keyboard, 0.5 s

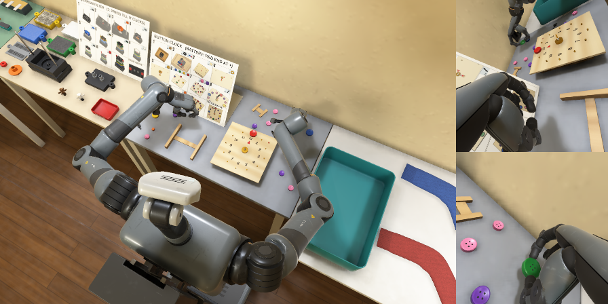R 240 1244 751, 0 100 1, 35 -1 94, 15, tips 17 25 107, 26 67 109, 6 45 63, -14 43 56. L -213 1174 764, 0 100 0, -99 0 -10, 0, tips 18 -34 108, 25 -58 109, 6 -44 75, -13 -40 67. Base. Camera 1283, -3 89 45, 100 4 0

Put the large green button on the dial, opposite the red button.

R> a84 r43 s68 q5 x15 L> x1
